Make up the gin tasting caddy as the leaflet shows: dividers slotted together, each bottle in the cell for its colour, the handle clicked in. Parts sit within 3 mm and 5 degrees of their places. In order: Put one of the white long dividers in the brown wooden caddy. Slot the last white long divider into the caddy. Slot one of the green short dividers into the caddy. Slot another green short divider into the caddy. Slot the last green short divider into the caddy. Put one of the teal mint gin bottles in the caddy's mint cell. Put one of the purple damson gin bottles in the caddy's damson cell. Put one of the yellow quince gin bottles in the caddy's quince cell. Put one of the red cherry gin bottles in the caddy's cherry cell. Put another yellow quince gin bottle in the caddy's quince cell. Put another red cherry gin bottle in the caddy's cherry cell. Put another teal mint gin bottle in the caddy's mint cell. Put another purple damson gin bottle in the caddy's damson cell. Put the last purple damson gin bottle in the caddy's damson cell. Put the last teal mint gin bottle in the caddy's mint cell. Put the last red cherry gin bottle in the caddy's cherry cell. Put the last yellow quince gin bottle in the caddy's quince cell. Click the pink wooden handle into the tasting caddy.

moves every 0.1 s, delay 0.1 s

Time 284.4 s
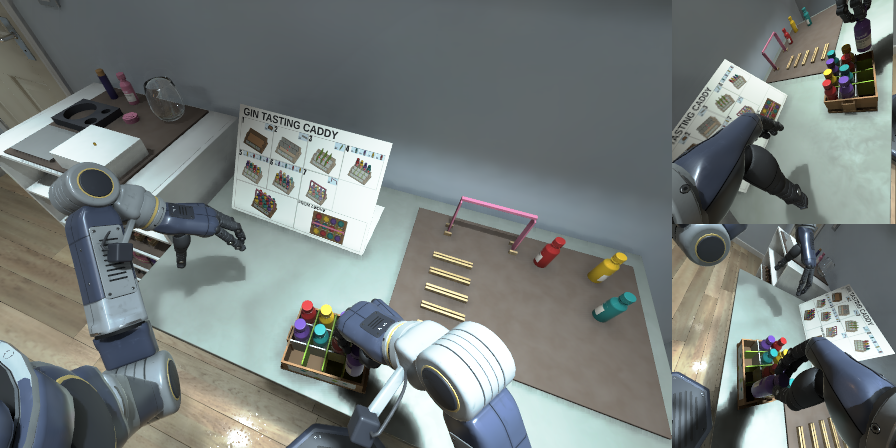C551 R508629287499600501436499576015t515532625i524560625m506562626r490543556l478542551e554630220 L437629334500600500408500461096t515512623i521394624m504394625r487393622l472396602e429624271

R501506499
R500502499
hold
hold
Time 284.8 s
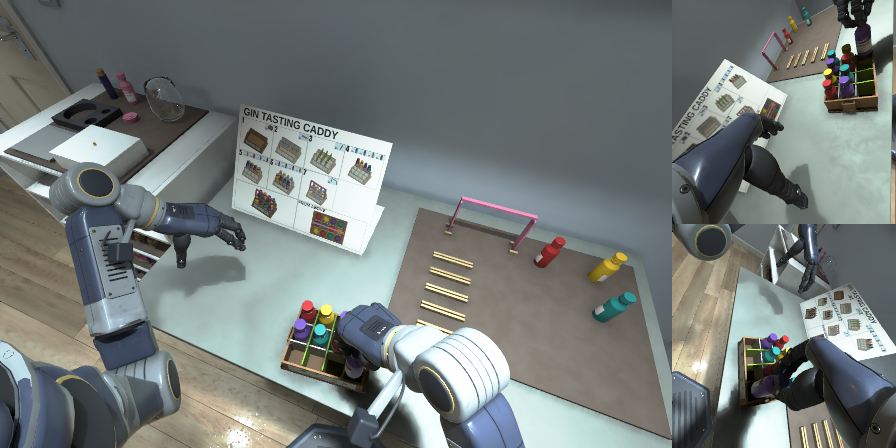C551 R508632287499600501436498577015t515532625i524560625m506562626r490543556l478542551e553629214 L437629334500600500408500461096t515512623i521394624m504394625r487393622l472396602e429624271

hold
hold
R501499499
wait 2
R501501499
R500502499501500499500
R500504498502500499500
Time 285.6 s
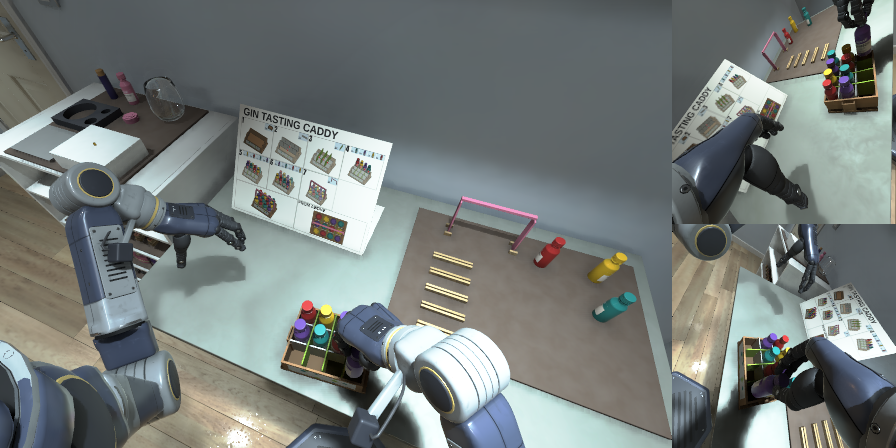C551 R508632287499600501436498577015t515532625i524560625m506562626r490543556l478542551e552629214 L437629334500600500408500461096t515512623i521394624m504394625r487393622l472396602e429624271

R500507498502501499500
R501510498
R501512499
R501516499
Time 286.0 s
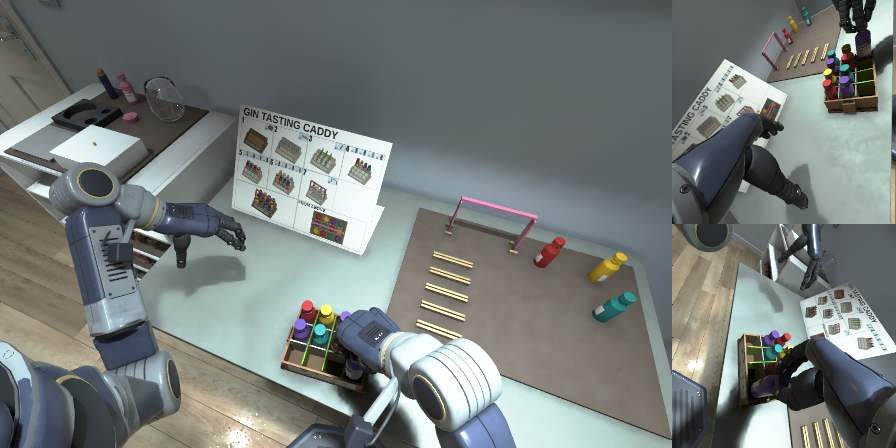C551 R508636287500600503436498577015t515532625i524559625m506562626r490543556l478542551e552628208 L437629334500600500408500461096t515512623i521394624m504394625r487393622l472396602e429624271

R501519499
R501520499
R501518499
R500513499
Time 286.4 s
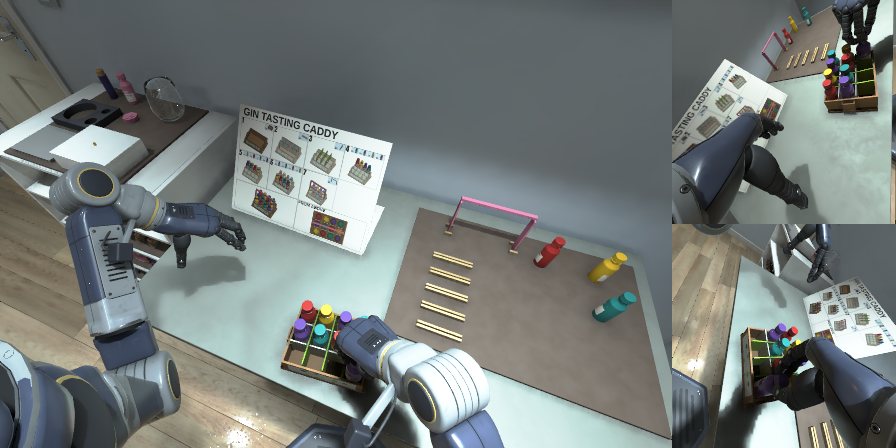C551 R508644287500600503436498577015t515532625i524559625m506562626r490543556l478542551e550624201 L437629334500600500408500461096t515512623i521394624m504394625r487393622l472396602e429624271

R500508500
R500505499
R500503499
hold
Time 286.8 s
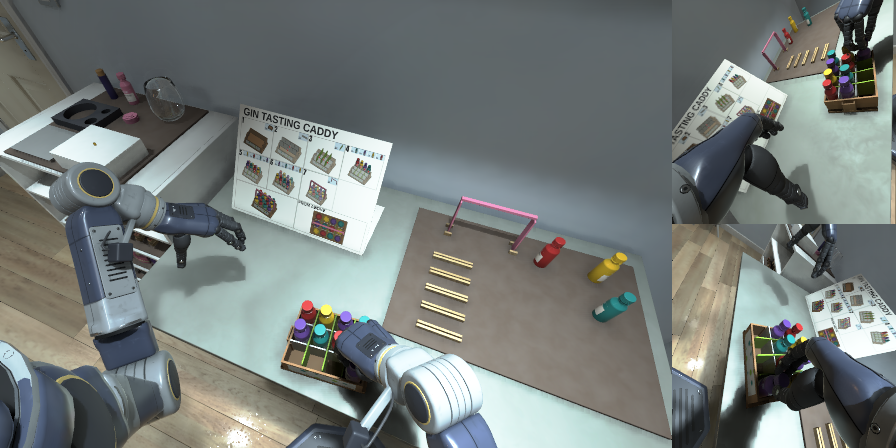C551 R508648287500600503436498577015t514532625i524559625m506562626r490543556l478542551e550623198 L437629334500600500408500461096t515512623i521394624m504394625r487393622l472396602e429624271

hold
Rt500508498i499498500m500494498
Rt500503499i500499500m500498499
Rt500499500i500501500m500501500
Rt500498500i500502500m500502500
Rt500497500i500504500m500503500
Rt500496500i500505500m500504500
Rt500494500i500507500m500506500r500498504l500498504
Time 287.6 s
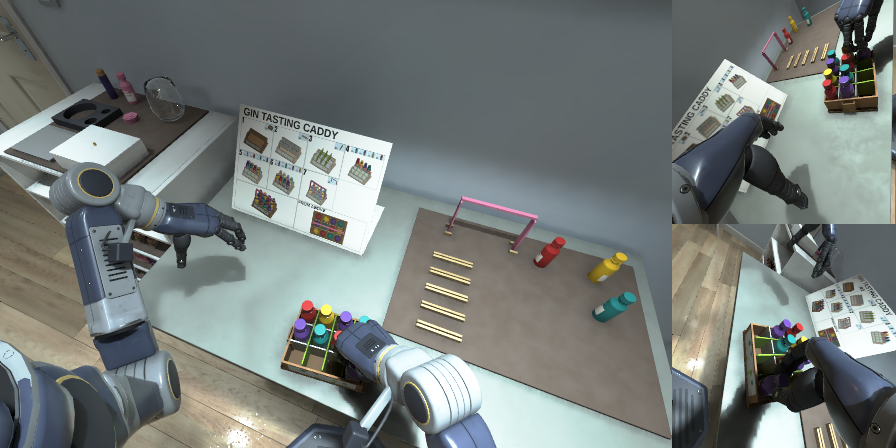C551 R508648287500600503436498577020t514529625i524562625m506565626r490543556l478542551e550623198 L437629334500600500408500461096t515512623i521394624m504394625r487393622l472396602e429624271

Rm500504500l500499503
Rt501498500r500498507l501498506
hold
Rm501500500r500500503l500500503
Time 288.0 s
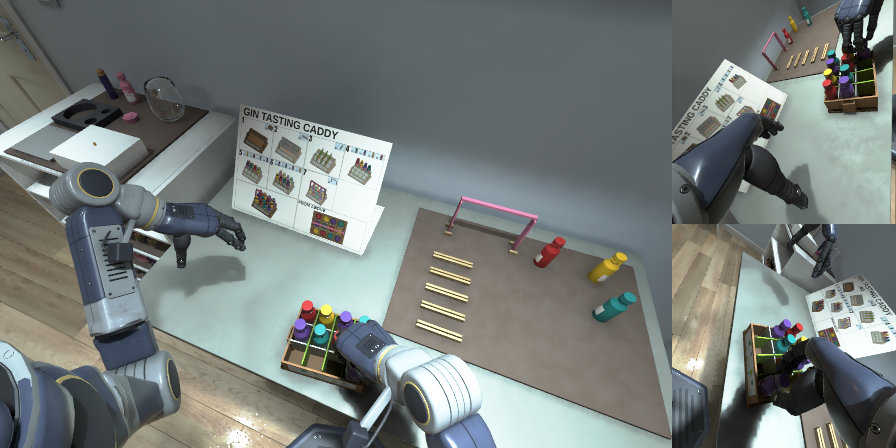C551 R508648287500600503436498577030t515524625i524568625m506570626r490541561l479540555e550623198 L437629334500600500408500461096t515512623i521394624m504394625r487393622l472396602e429624271

Rr500500502l500500502
Rr500500502l500500502
hold
Rr500500502
Rr500499501
R501495499r500499501
R501490498
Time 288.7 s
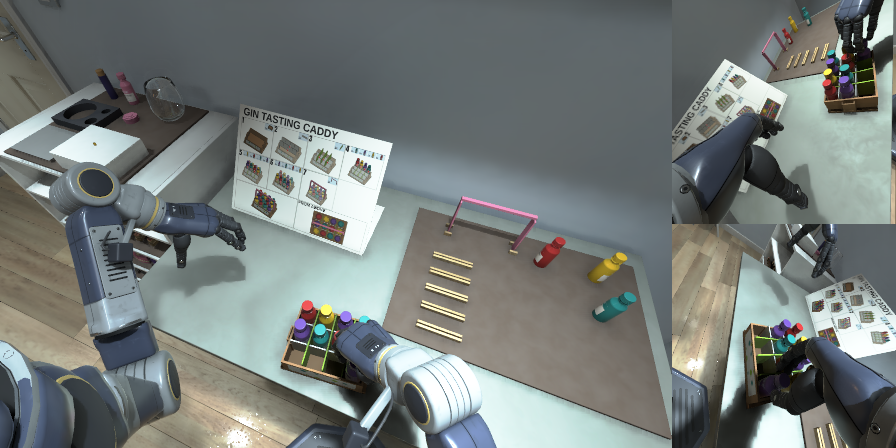C551 R508648287500600503436498577030t515524625i524569625m507570626r490541566l479539559e550623198 L437629334500600500408500461096t515512623i521394624m504394625r487393622l472396602e429624271

R500482498
R503477500
R517480503500503500500
R531486506499505500500t500499500i499501501
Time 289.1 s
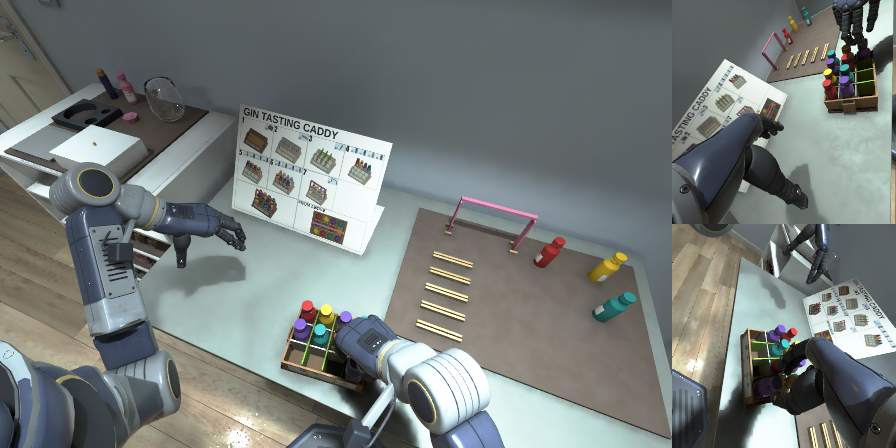C551 R508641287500600504436497577030t515524625i524569625m507570626r490540566l479539559e551625203 L437629334500600500408500461096t515512623i521394624m504394625r487393622l472396602e429624271

R542492509499507500500i499501501
R548496512500509500500i500501500
R550499512500509500500
R550499511500509500500m500501500
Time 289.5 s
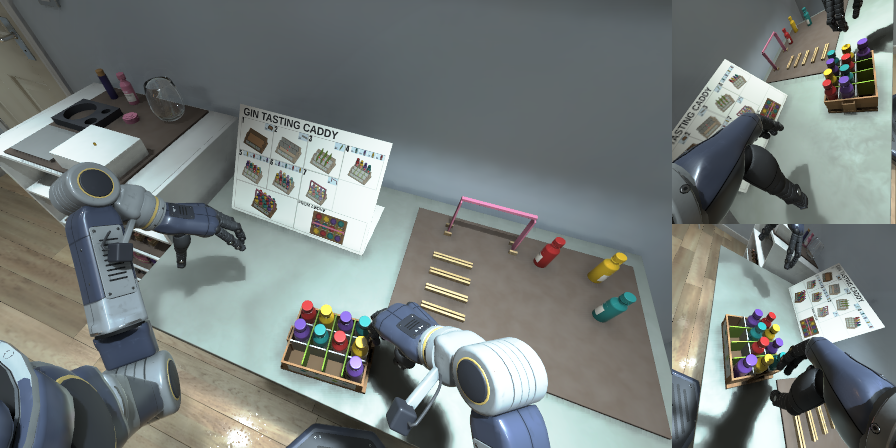C551 R525637291500600503445498583031t515524625i523570626m507570626r490540566l479539559e547626204 L437629334500600500408500461096t515512623i521394624m504394625r487393622l472396602e429624271

R549499511500509500500i500501500
R549500511500509500500
R549501510500509500500
R549501510499509500500t500499500
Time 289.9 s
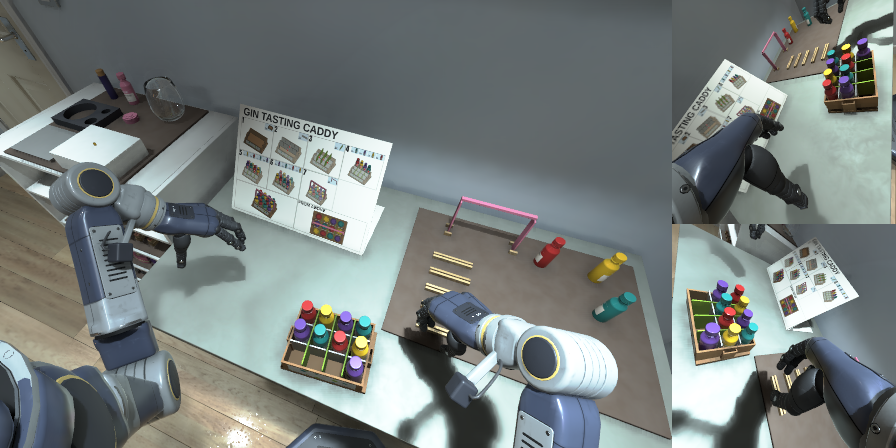C551 R546637296500600503457498590032t515524625i524570625m507571626r490540566l479539559e544628212 L437629334500600500408500461096t515512623i521394624m504394625r487393622l472396602e429624271

R549500510499509500500
R548499510500509500500i500501500m500501500
R548499510500509500500
R548500511500509499500t500499500
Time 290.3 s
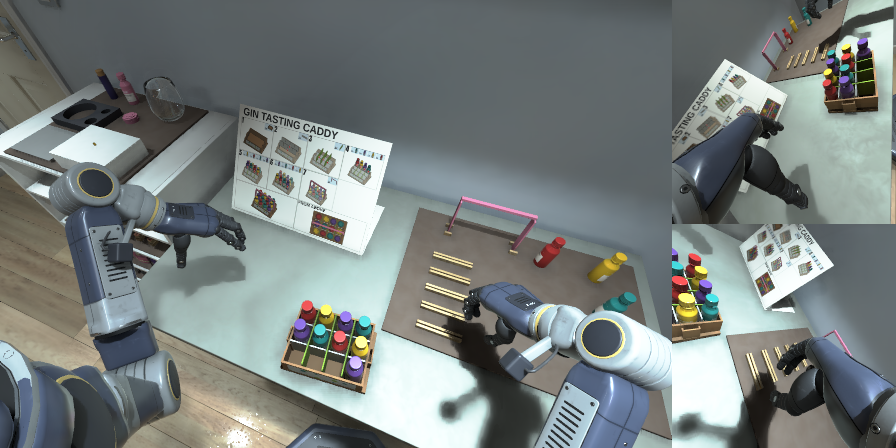C551 R568637301500600502469498595033t515523625i524571625m507571626r490540566l479539559e547631224 L437629334500600500408500461096t515512623i521394624m504394625r487393622l472396602e429624271

R548500510500509499500
R548500508500509500500
R548499508500509500500
R548499510500509500500
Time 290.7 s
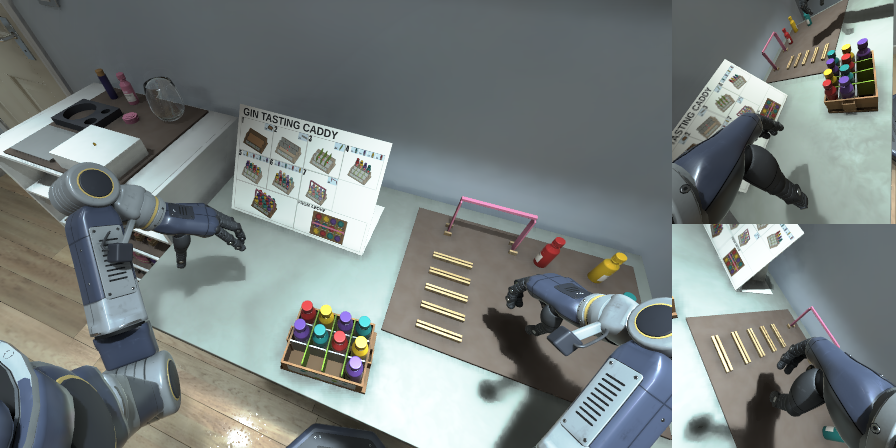C551 R589637306500600502482498598034t515522625i524571626m507571626r490540566l479539559e555631236 L437629334500600500408500461096t515512623i521394624m504394625r487393622l472396602e429624271

R548499511500509499500e526495521
R549498510500509499500t500499500i500501500m500501500
R550498510500509500500
R550498511500509500500i500501500
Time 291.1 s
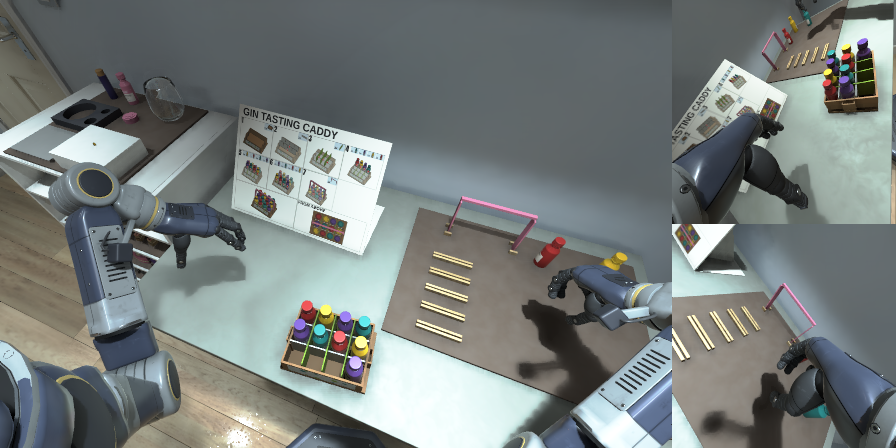C551 R610636310500600501496499600035t515522625i524572626m507572626r490540566l479539559e566629246 L437629334500600500408500461096t515512623i521394624m504394625r487393622l472396602e429624271

R549498511500509499500
R548499511500509499500t500499500i500501500m500501500
R548499511500509499500
R546499511500509499500
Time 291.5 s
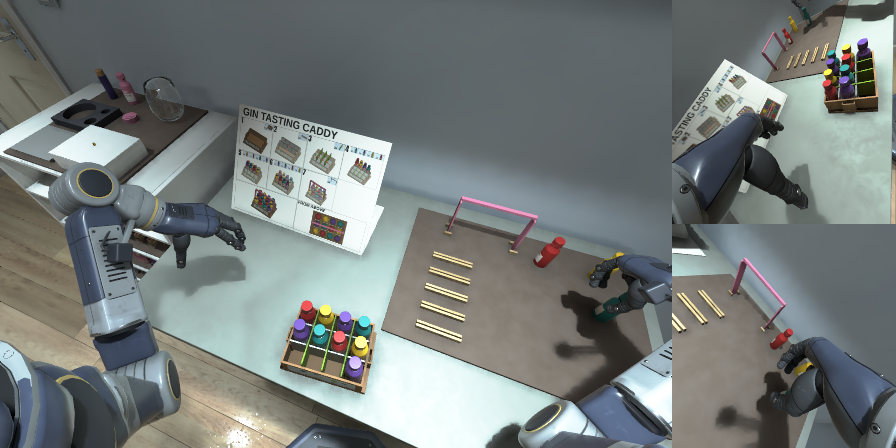C551 R632636316499600501509499600036t515521625i524573626m507573626r490540566l479539559e578624254 L437629334500600500408500461096t515512623i521394624m504394625r487393622l472396602e429624271

R542503510500508499500
R534509508500507500500
R520515504
R507519501501502499500
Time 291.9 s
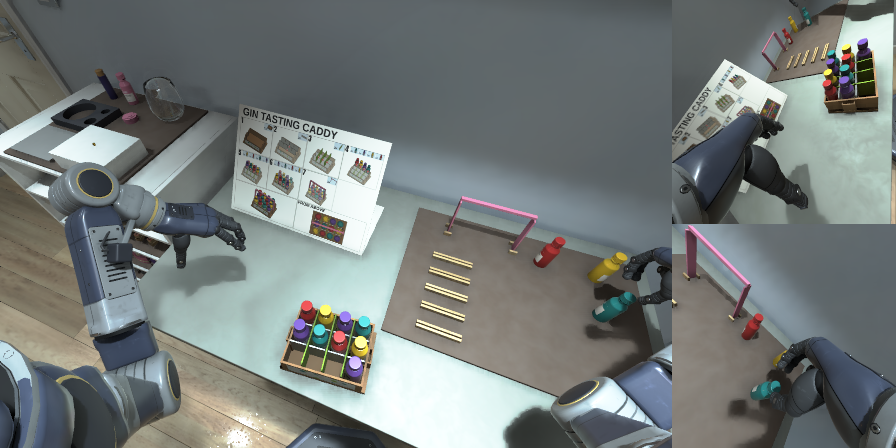C551 R650638320499600500521500598038t514521625i524573626m507573626r490540566l479539559e587617260 L437629334500600500408500461096t515512623i521394624m504394625r487393622l472396602e428624270

R500519499
R498517498
R499512499
R499508499
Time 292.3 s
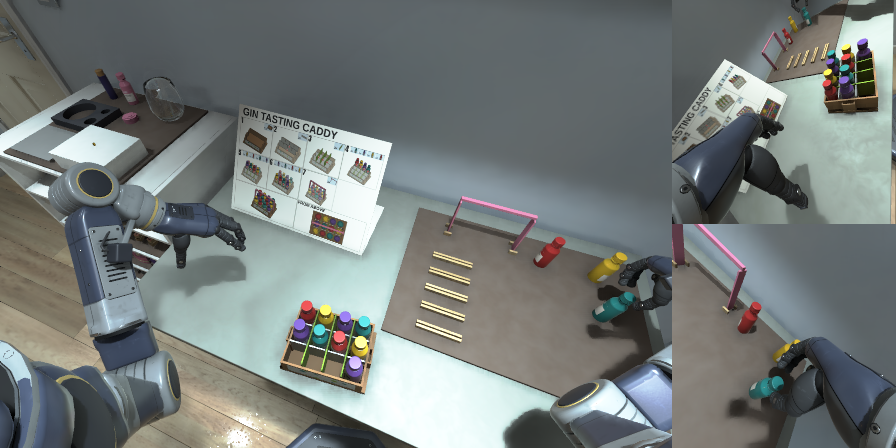C551 R652646321500600501522500597038t514521625i524573626m507573626r490540566l479539559e586619259 L437629334500600500408500461096t515512623i521394624m504394625r487393622l472396602e428624270

R500504499
hold
hold
R499499499
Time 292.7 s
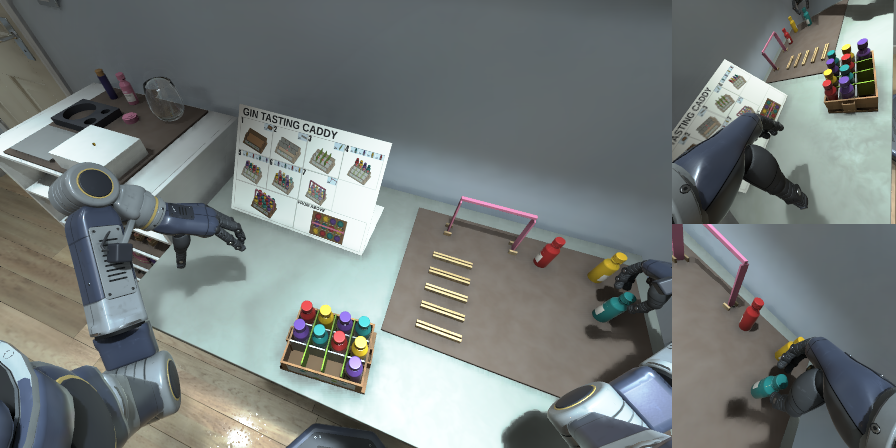C551 R652649321500600501522499597038t514521625i524573626m507573626r490540566l479539559e585619258 L437629334500600500408500461096t515512623i521394624m504394625r487393622l472396602e428624270

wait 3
R498499500
hold
R499499499
hold
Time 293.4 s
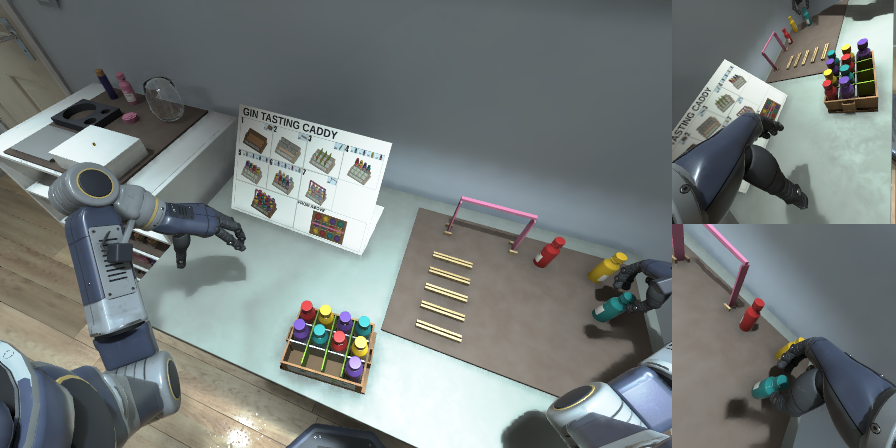C551 R651649321500600501522499597038t514521625i524573626m507573626r490540566l479539559e585619258 L437629334500600500408500461096t515512623i521394624m504394625r487393622l472396602e428624270

hold
Rt501506500i500494500m500494500
hold
Rt500506500i500494500m500494500
Rt500505500i500494500m500494500
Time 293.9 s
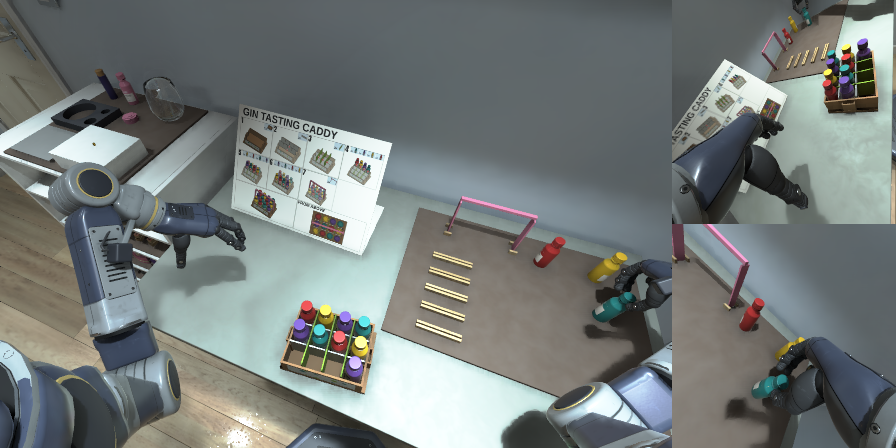C551 R652649321500600501522499597028t515526625i524568626m507568626r490540566l479539559e585619258 L437629334500600500408500461096t515512623i521394624m504394625r487393622l472396602e428624270

Rt500505500i500494500m500494500
Rt500505500i500494500m500494500
Rt500505500i500494500m500494500
Rt500500499i500494500m500499499
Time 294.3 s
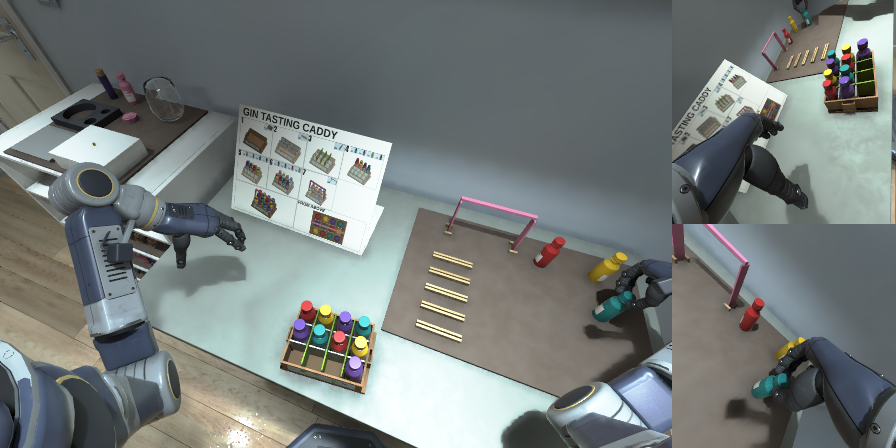C551 R652649321500600501522499597018t515529625i524562626m507563626r490540566l479539559e585619258 L437629334500600500408500461096t515512623i521394624m504394625r487393622l472396602e428624271

Ri500494500
Rt500507498i499498499m499496498
Rt501513497i499498498m499493498r500501498l500500498
Rt501511498i499499499m499495499r500500497
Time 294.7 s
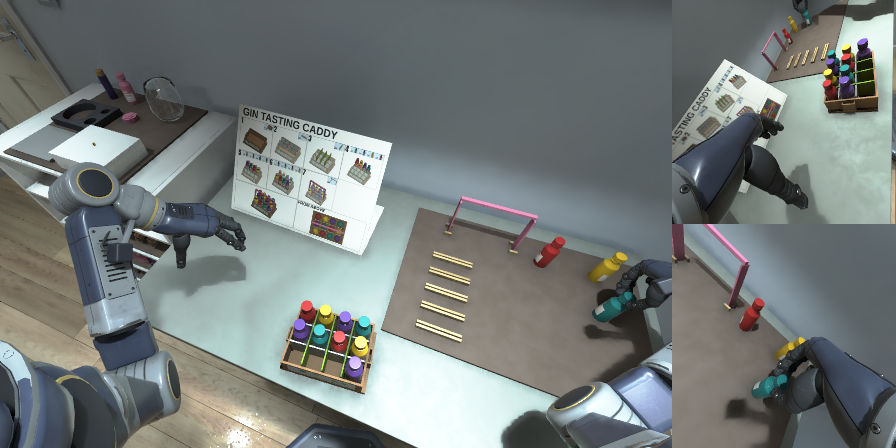C551 R652649321500600501522499597017t515528624i524558626m506561625r490540566l479539559e585619258 L437629334500600500408500461096t515512623i521394624m504394625r487393622l472396602e428624270

Rt501510498i499497499l501500497
R500496499i499496499m500494498r500500497
R500489499t500510498r500500497l501501498
R500479499l500500498
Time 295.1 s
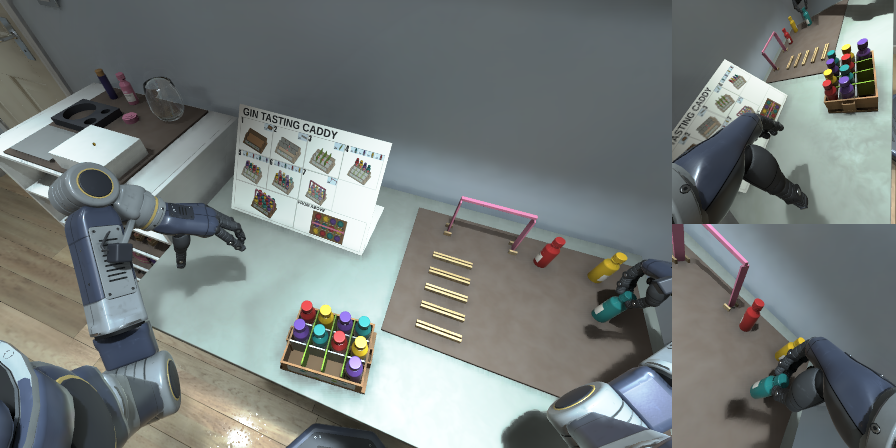C551 R652648321500600501522500597016t516530625i524560626m506562626r490540562l479539556e585619258 L437629334500600500408500461096t515512623i521394624m504394625r487393622l472396602e428624270

R500470500r500500497l500500498
R500464499t500511497i499495498m500493497l500500498
R499463498t500512497r500500497l500501498
R499464498m500492497r500501498l500501498
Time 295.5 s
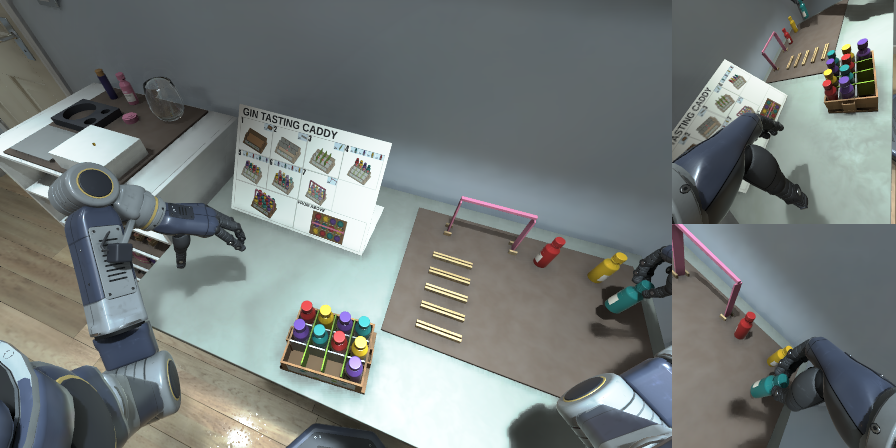C551 R652635321500600501522499597015t515530625i524559626m506561626r491540559l479540553e588617260 L437629334500600500408500461096t515512623i521394624m504394625r487393622l472396602e428624270

R499464498
R490468497500498500500r499501499l500501499
R474477493500495500500
R460487491500493500500
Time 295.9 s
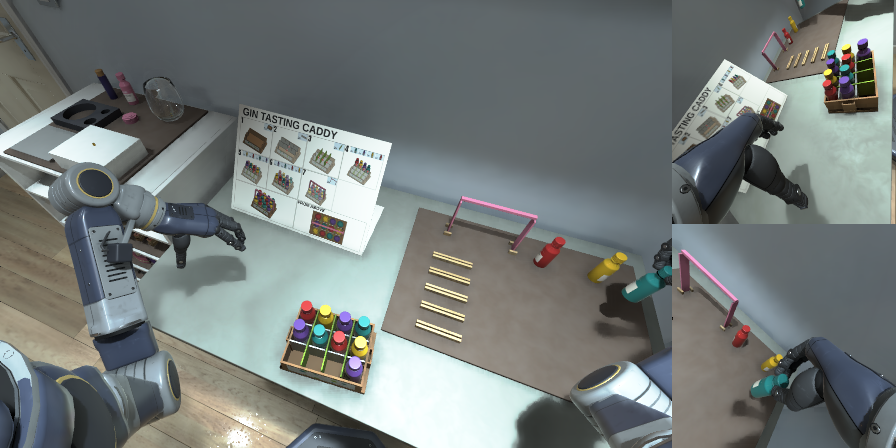C551 R649621320500600501520499598015t515530625i524559625m507561626r490541557l479541552e592613263 L437629334500600500408500461096t515512623i521394624m504394625r487393622l472396602e428624270

R453494490500492500500r500501499l500501499
R451498490500492501500
R451500490500492501500
R451500490500491501500r500501499
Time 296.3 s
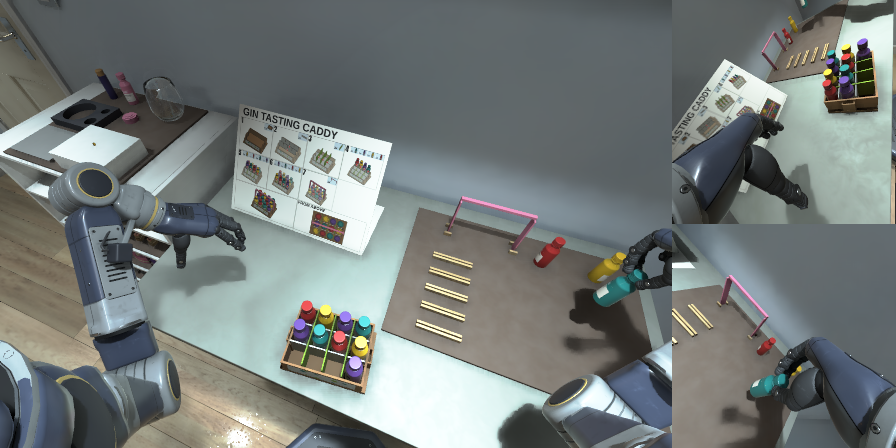C551 R629618316500600501509499600015t515530625i524559625m507561626r490542556l478542551e584619260 L437629334500600500408500461096t515512623i521394624m504394625r487393622l472396602e429624270

R452501489500491501500
R452501489500491501500
R451500489500491501500
R450498489500492500500
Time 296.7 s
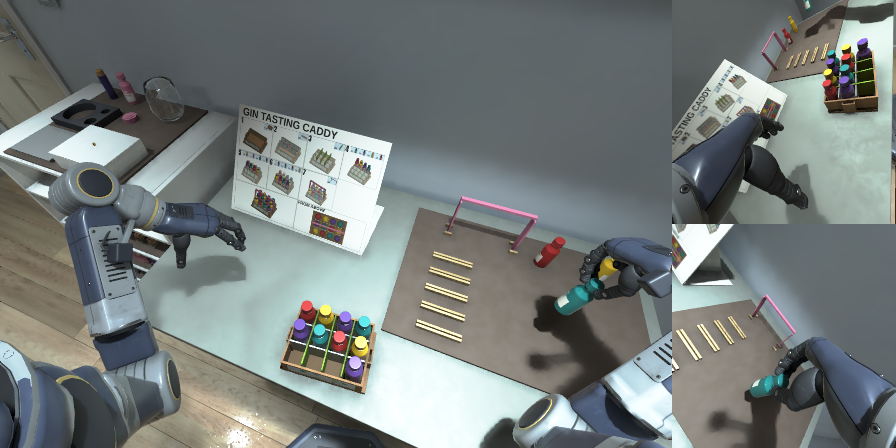C551 R608619311500600501496499600015t515530625i524559625m507561626r490543556l478542551e575625255 L437629334500600500408500461096t515512623i521394624m504394625r487393622l472396602e429624271

R450497489500492500500
R451498489500491501500
R451499490500491501500
R450499491500491501500
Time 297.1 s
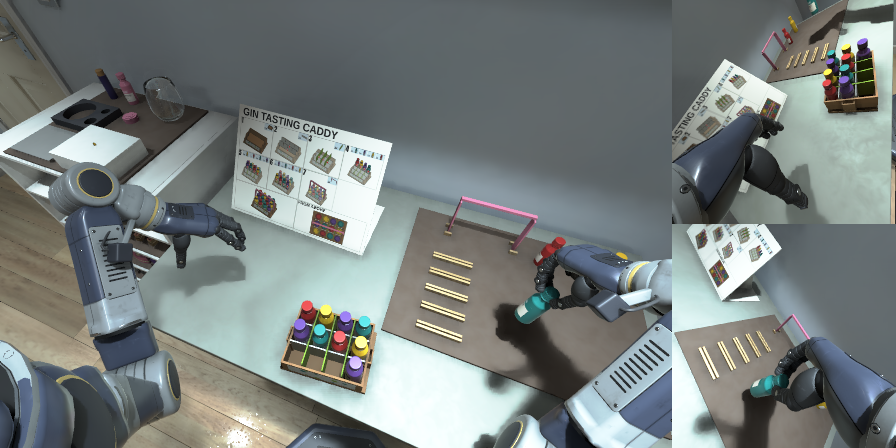C551 R587618307500600502484498599015t515530625i524559625m507561626r490543556l478542551e566629249 L437629334500600500408500461096t515512623i521394624m504394625r487393622l472396602e429624271

R451499491500492501500
R452499490501492501500
R451498491501491501500
R451498491500491501500
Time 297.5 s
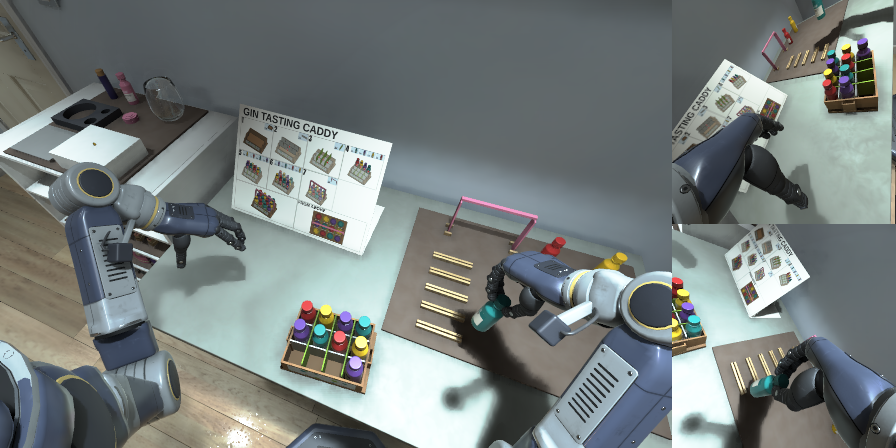C551 R565618303499600502471498596015t515530625i524559625m507561626r490543556l478542551e559631242 L437629334500600500408500461096t515512623i521394624m504394625r487393622l472396602e429624271

R451499489500492500500t499512497m499492496
R451500488500492500500
R451499488501492501500
R451499488501491501500
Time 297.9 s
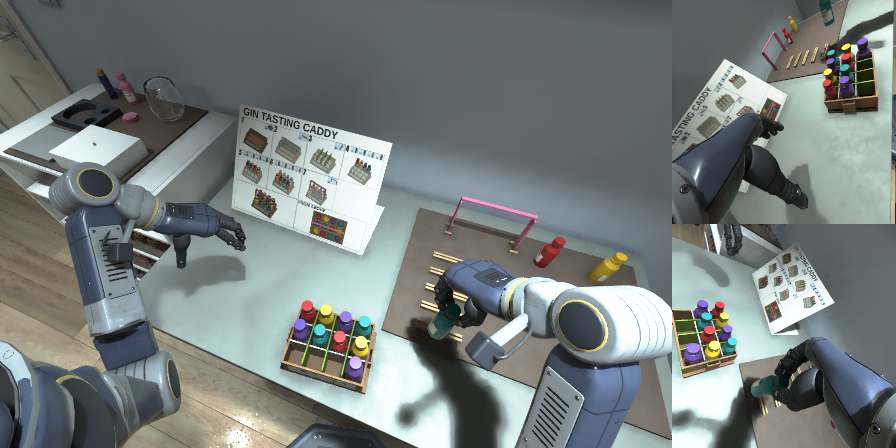C551 R543618299499600502459498591015t515530625i524559625m506561625r490543556l478542551e555631236 L437629334500600500408500461096t515512623i521394624m504394625r487393622l472396602e429624271

R452499489500491501500
R453499489500492501500
R452499489501492500500
R451499488501491500500
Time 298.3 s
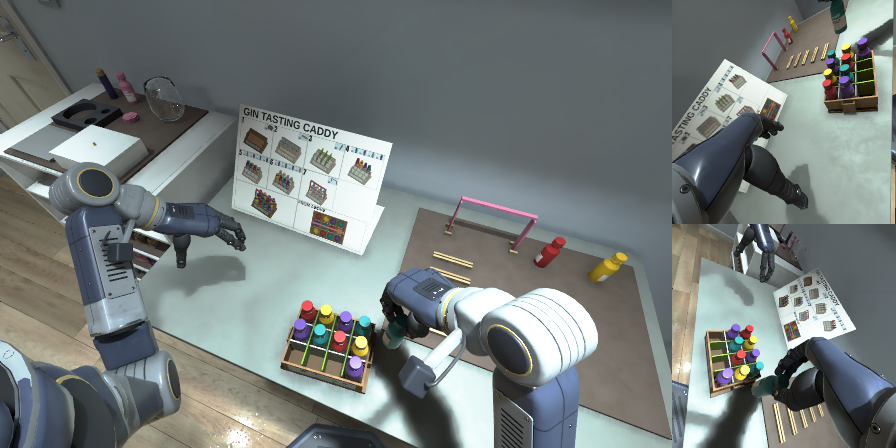C551 R522617294499600503448497585015t515530625i524559625m506561625r490543556l478542551e555632235 L437629334500600500408500461096t515512623i521394624m504394625r487393622l472396602e429624271

R451499488500491501500
R457503490500493501500
R466510492500494501500
R479517495500496501500
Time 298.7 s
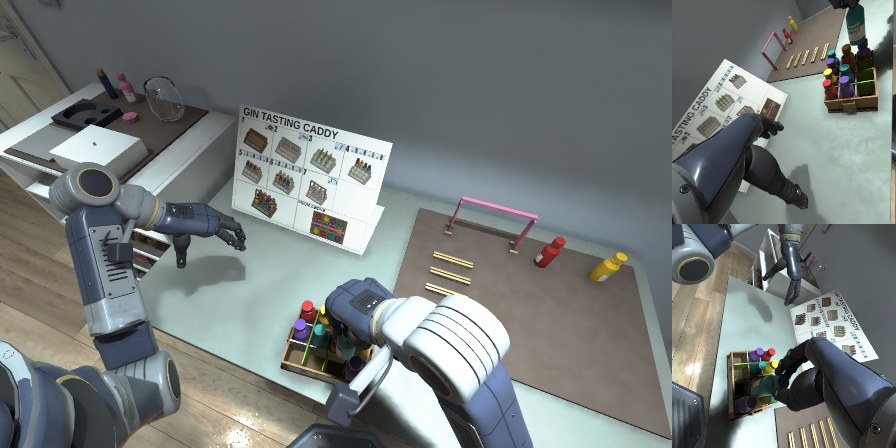C551 R502619290498600503438497579015t515530625i524559625m506561625r490543556l478542551e555631242 L437629334500600500408500461096t515512623i521394624m504394625r487393622l472396602e429624271

R492521497
R500521498
R501518499t499512497i500497500
R501514500
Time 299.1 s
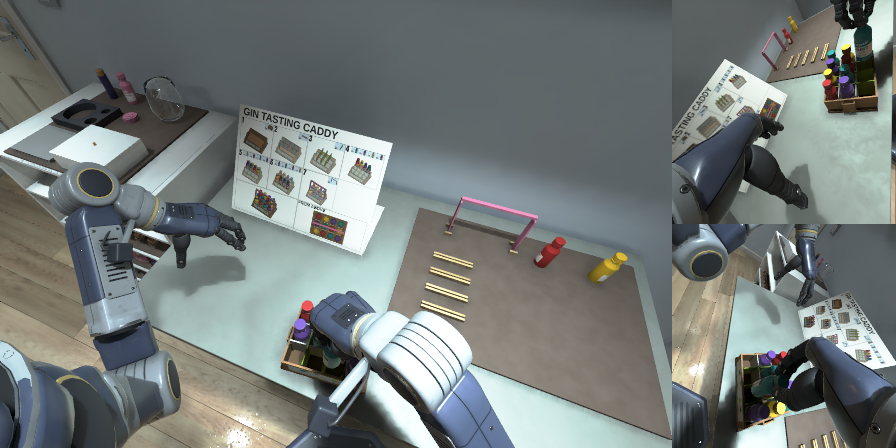C551 R498628289498600502436497577015t515530625i524559625m506561625r490543556l478542551e556632233 L437629334500600500408500461096t515512623i521394624m504394625r487393622l472396602e429624271

R501510500
R501506499
R501502499
hold
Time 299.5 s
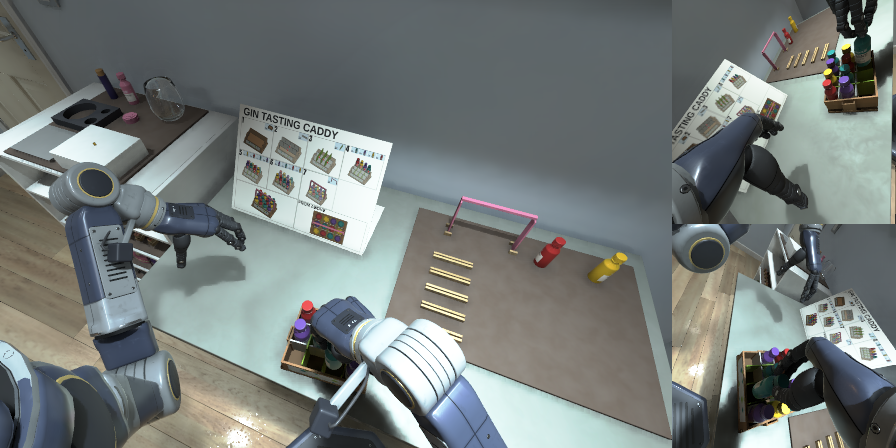C551 R498632289498600502436497577015t515530625i524559626m506561625r490543556l478542551e557631226 L437629334500600500408500461096t515512623i521394624m504394625r487393622l472396602e429624271

hold
hold
hold
hold
R502499498
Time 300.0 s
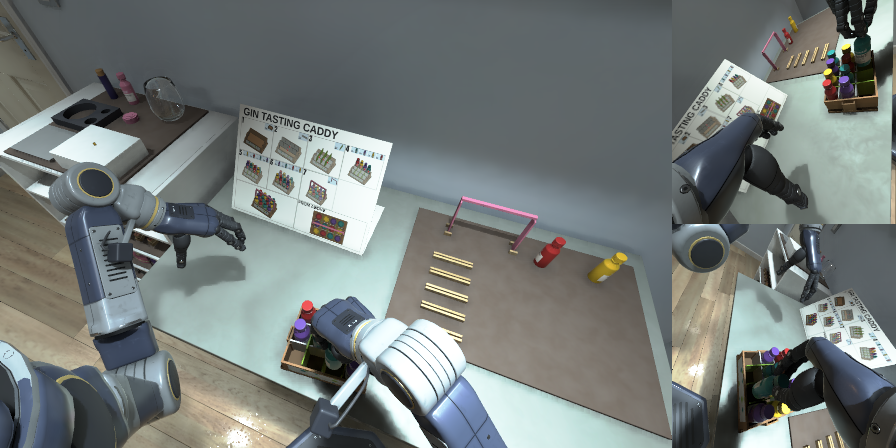C551 R498632289498600503436497577015t515530625i524559626m506561625r490543556l478542551e557631226 L437629334500600500408500461096t515512623i521394624m504394625r487393622l472396602e429624271

hold
hold
hold
R500501499500500499500
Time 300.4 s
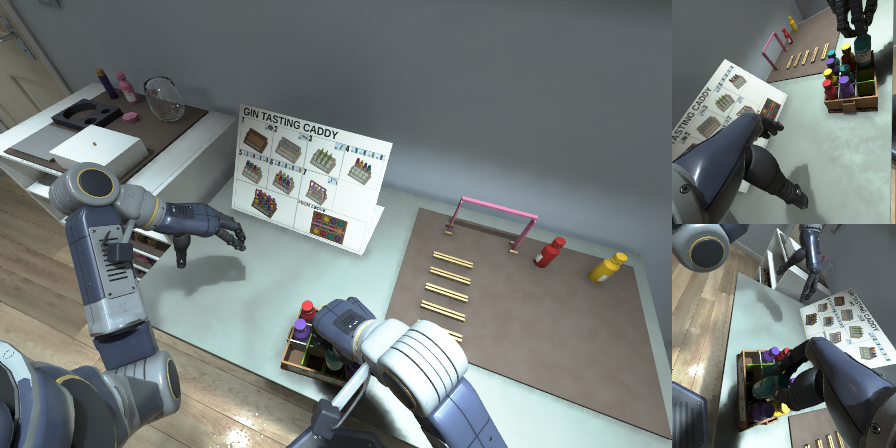C551 R499632289498600503436496577015t515530625i524559626m506561625r490543556l478542551e557631225 L437629334500600500408500461096t515512623i521394624m504394625r487393622l472396602e429624271

R499502499499500498500
R499502499499500498500
R500503499499500499500i499496498
R500506499
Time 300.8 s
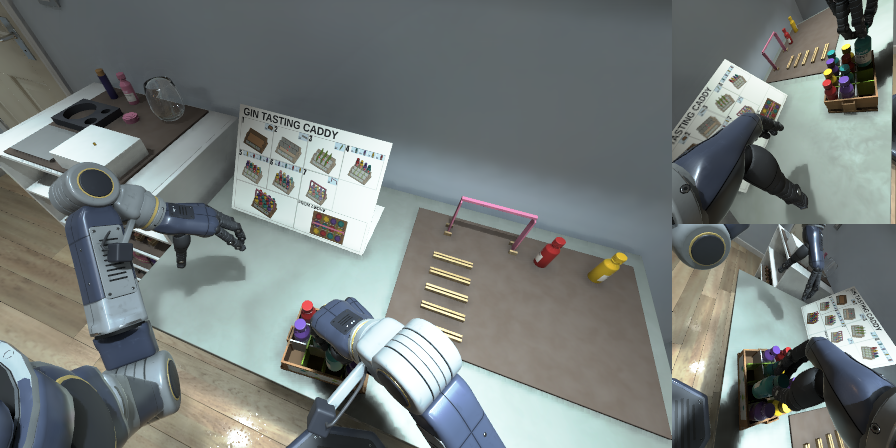C551 R498632289500600502437499577015t515530625i524559626m506561625r490543556l478542551e557631227 L437629334500600500408500461096t515512623i521394624m504394625r487393622l472396602e429624271

R500509499
R500512498
R500515498
R501517498
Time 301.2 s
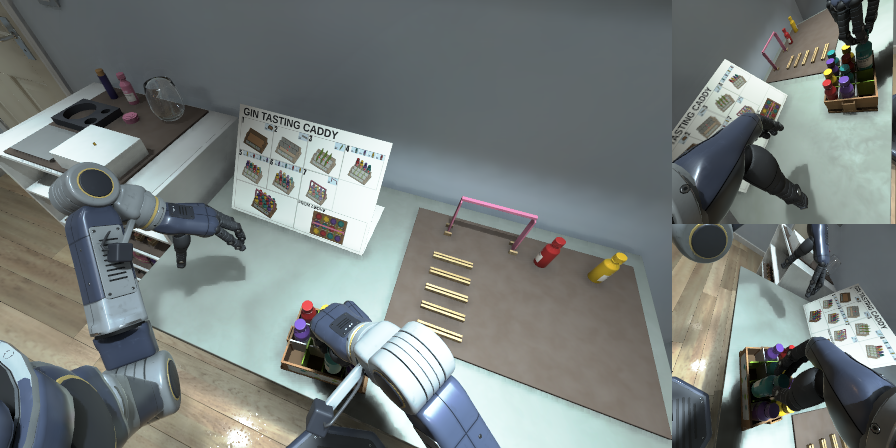C551 R498636289500600501436500577015t515530625i524558625m506561625r490543556l478542551e557631224 L437629334500600500408500461096t515512623i521394624m504394625r487393622l472396602e429624271

R501517499
R501515500
R501513500
R500509499
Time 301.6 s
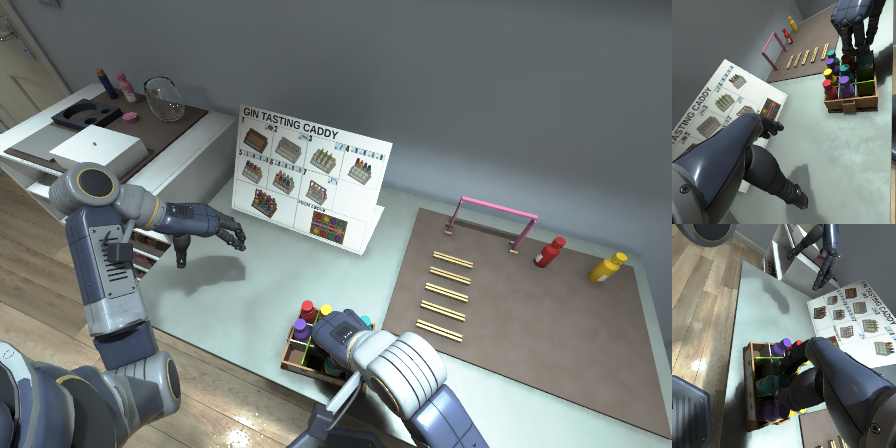C551 R498644289500600501436500577015t515530625i524558625m506561625r490543556l478542551e558630217 L437629334500600500408500461096t515512623i521394624m504394625r487393622l472396602e429624271

R500506499
R501504499
R501502498
hold
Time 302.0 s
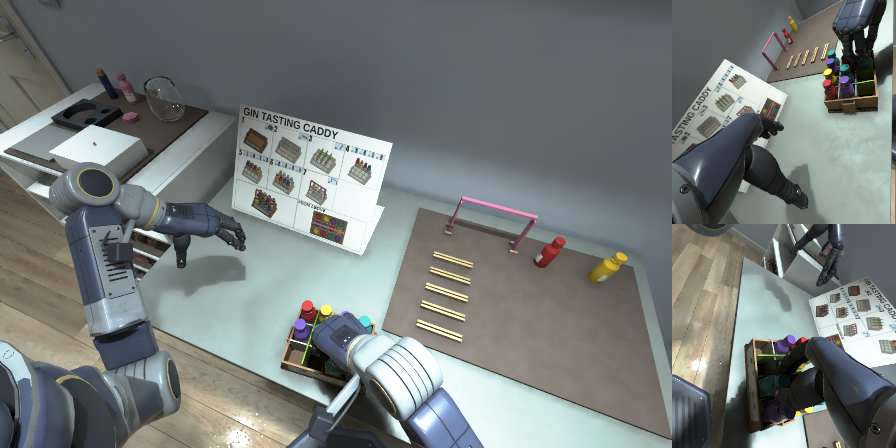C551 R498647289500600501436499577015t514530625i524558625m506561625r490543556l478542551e558629214 L437629334500600500408500461096t515512623i521394624m504394625r487393622l472396602e429624271

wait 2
R500501499t500506499i499499500m500496499
Rt500499500i500499500m500499500
R501500499500500499500t500498500i500502500m500502500
Rt500497500i500503500m500503500
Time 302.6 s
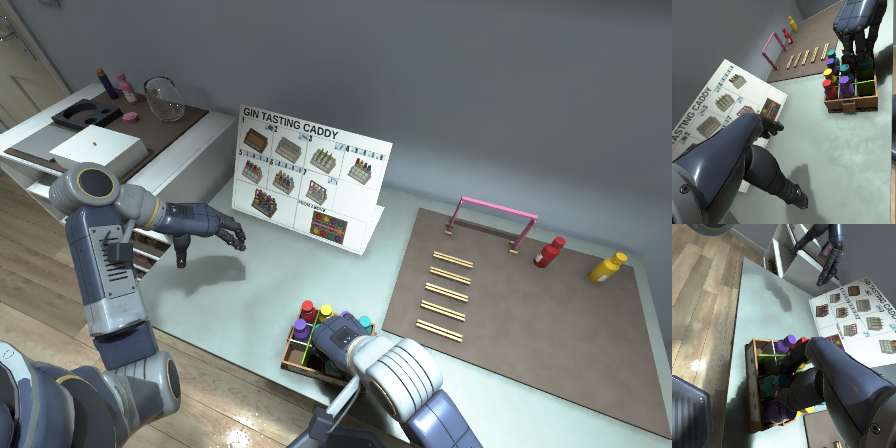C551 R498648289500600501437499577016t515529625i524559626m506561626r490543556l478542551e558629214 L437629334500600500408500461096t515512623i521394624m504394625r487393622l472396602e429624271

Rt500497500i500505500m500504500
Rt500494500i500509500m500508500r500499502l500499501
Rt500496500m500506500r500497503l501497503
Rt500498499r500498506l501498506
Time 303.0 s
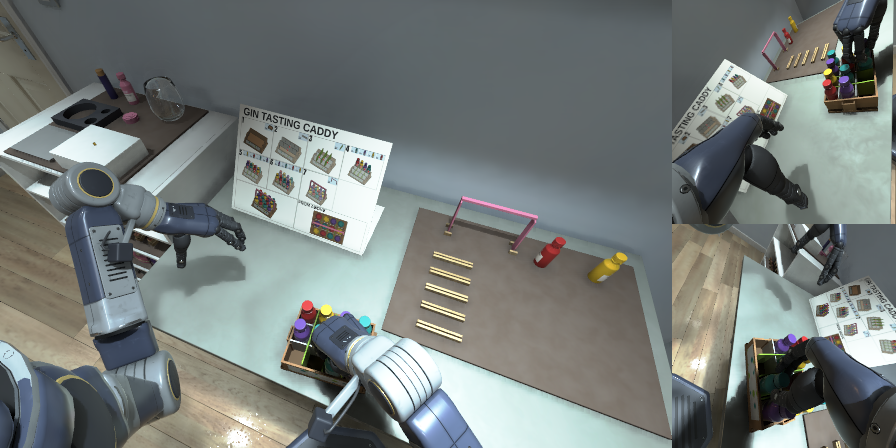C551 R498648289501600501437500577028t514524625i524565625m506568626r490542557l478542551e558629214 L437629334500600500408500461096t515512623i521394624m504394625r487393622l472396602e429624271

Rr500499504l500499504
Rt501501499i500501500r500500503l500499503
Rr500500502l500500502
Rr500500502
Rr500500502l500500502
Rr500500502l500500502
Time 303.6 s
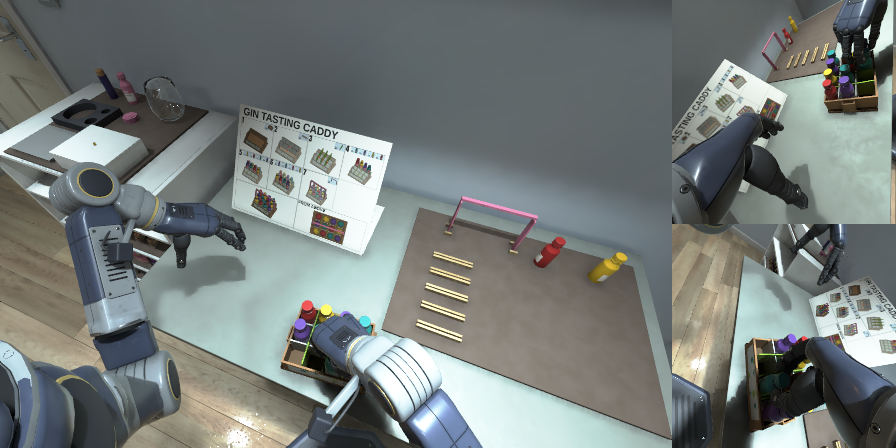C551 R498648289501600501437500577031t515524624i524569625m506570626r490540563l478540558e558629214 L437629334500600500408500461096t515512623i521394624m504394625r487393622l472396602e429624271

Rr500500502
R500498499r500500502
R500494499
R500487499
R501480499
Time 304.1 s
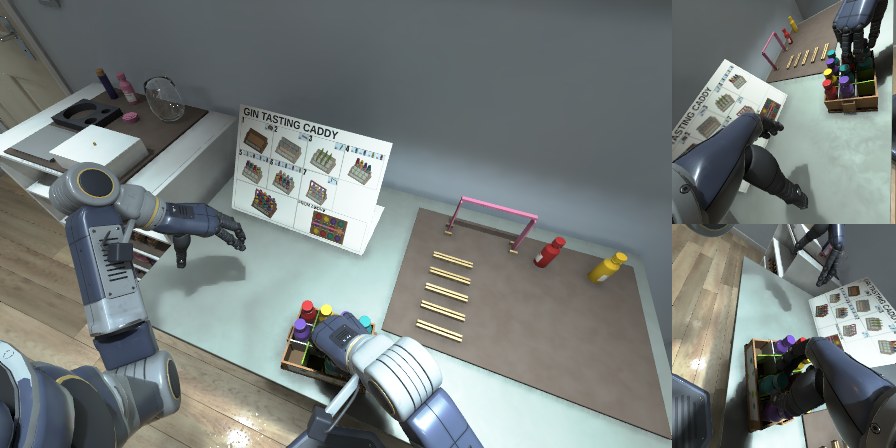C551 R498646289501600501436500577031t515524624i524569625m506570626r490540566l478540559e558629215 L437629334500600500408500461096t515512623i521394624m504394625r487393622l472396602e429624271

R508478503500502500500
R522481510500505500500
R534487516500508500500
R541493519500509501500
